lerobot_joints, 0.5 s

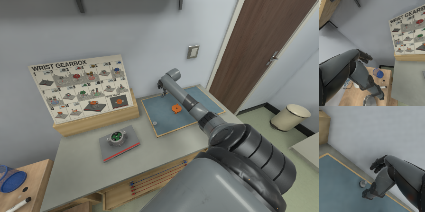R joints 20 42 -1 80 30 -62 17, 648 -506 76, 7 -2 -100, 96 -26 7, 69, tips 17 3 124, 27 88 125, 6 88 125, -13 41 66. L joints 89 87 -48 111 -96 103 -115, 479 219 432, 0 0 -100, -92 -40 0, 96, tips 17 13 122, 29 -106 123, 6 -107 125, -18 -107 121. Torso joints 725. Base. Head -38 45. Camera 112 -50 602, 55 -44 -71, -62 -78 0
{"right_j1.pos": 20.4, "right_j2.pos": 42.5, "right_j3.pos": -0.7, "right_j4.pos": 80.3, "right_j5.pos": 30.4, "right_j6.pos": -62.4, "right_j7.pos": 16.9, "right_grip.pos": 72, "right_thumb_x.pos": 16.7, "right_thumb_y.pos": 2.6, "right_thumb_z.pos": 123.7, "right_index_x.pos": 27.3, "right_index_y.pos": 87.9, "right_index_z.pos": 124.7, "right_middle_x.pos": 5.6, "right_middle_y.pos": 87.6, "right_middle_z.pos": 124.6, "right_ring_x.pos": -13.1, "right_ring_y.pos": 40.5, "right_ring_z.pos": 66.3, "left_j1.pos": 89.3, "left_j2.pos": 87.2, "left_j3.pos": -47.8, "left_j4.pos": 111.4, "left_j5.pos": -96.5, "left_j6.pos": 102.6, "left_j7.pos": -114.8, "left_grip.pos": 100, "left_thumb_x.pos": 16.9, "left_thumb_y.pos": 12.6, "left_thumb_z.pos": 122.0, "left_index_x.pos": 29.1, "left_index_y.pos": -106.0, "left_index_z.pos": 123.5, "left_middle_x.pos": 5.6, "left_middle_y.pos": -106.9, "left_middle_z.pos": 124.6, "left_ring_x.pos": -18.0, "left_ring_y.pos": -107.0, "left_ring_z.pos": 121.0, "t1.pos": 725.0, "forward.pos": 0.0, "left.pos": 0.0, "turn_left.pos": 0.0, "pan.pos": -38.4, "tilt.pos": 45.0}

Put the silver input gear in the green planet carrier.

{"right_j1.pos": 20.6, "right_j2.pos": 41.5, "right_j3.pos": -1.6, "right_j4.pos": 77.9, "right_j5.pos": 29.9, "right_j6.pos": -60.5, "right_j7.pos": 16.6, "right_grip.pos": 37, "right_thumb_x.pos": 16.8, "right_thumb_y.pos": 21.7, "right_thumb_z.pos": 123.8, "right_index_x.pos": 25.8, "right_index_y.pos": 71.4, "right_index_z.pos": 124.7, "right_middle_x.pos": 5.6, "right_middle_y.pos": 71.7, "right_middle_z.pos": 124.8, "right_ring_x.pos": -13.3, "right_ring_y.pos": 40.5, "right_ring_z.pos": 66.4, "left_j1.pos": 89.3, "left_j2.pos": 87.0, "left_j3.pos": -47.9, "left_j4.pos": 111.3, "left_j5.pos": -96.6, "left_j6.pos": 102.7, "left_j7.pos": -114.8, "left_grip.pos": 100, "left_thumb_x.pos": 16.8, "left_thumb_y.pos": 12.6, "left_thumb_z.pos": 122.0, "left_index_x.pos": 29.1, "left_index_y.pos": -106.0, "left_index_z.pos": 123.5, "left_middle_x.pos": 5.6, "left_middle_y.pos": -106.9, "left_middle_z.pos": 124.6, "left_ring_x.pos": -18.0, "left_ring_y.pos": -107.0, "left_ring_z.pos": 121.0, "t1.pos": 725.0, "forward.pos": 0.1, "left.pos": -0.1, "turn_left.pos": 0.0, "pan.pos": -38.4, "tilt.pos": 45.0}
